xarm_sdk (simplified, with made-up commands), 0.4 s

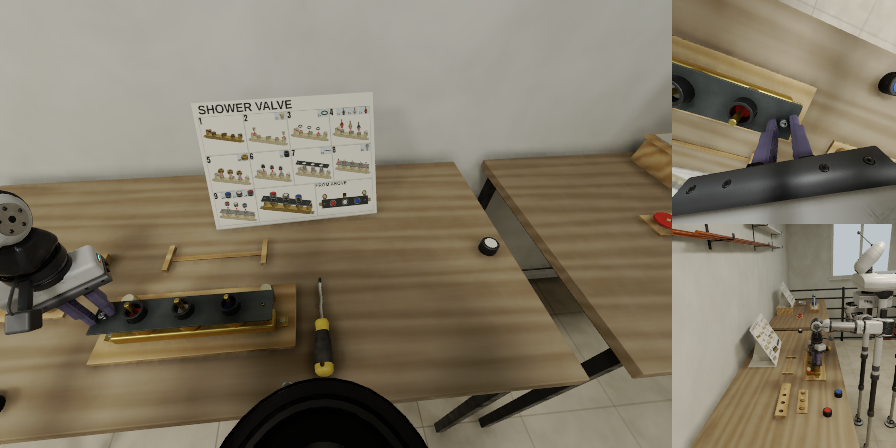R 512 366 101, 0 0 -100, -53 85 0, 17. Base. Head -6 47. Camera 249 -8 558, 68 -7 -73, -10 -100 0
arm.set_servo_cartesian([512.2, 366.5, 100.9, 179.8, 0.2, -148.3])
arm.set_gripper_position(135)
base.move(0.0, 0.0, 0.0)
head.move(-5.7, 46.9)

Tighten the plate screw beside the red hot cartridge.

arm.set_servo_cartesian([512.2, 366.5, 100.9, 179.8, 0.2, -132.8])
base.move(0.0, 0.1, 0.0)
